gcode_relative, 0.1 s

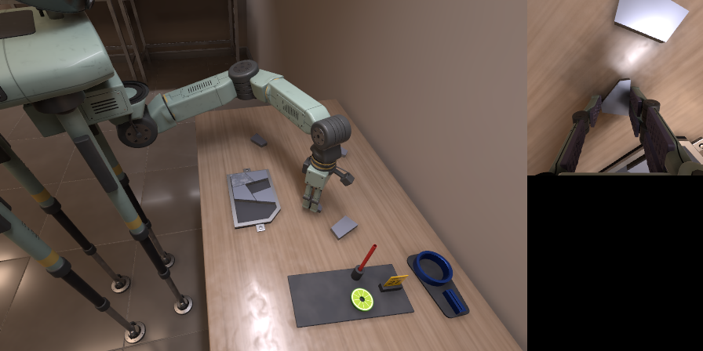R 586 -436 26, 0 0 -100, -89 -45 0, 40. Base. Camera 181 -772 650, 38 57 -72, 84 -54 2

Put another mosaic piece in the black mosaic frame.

G91 G1 X0.0 Y0.0 Z1.0 A0.0 B0.0 C0.0 S37.3
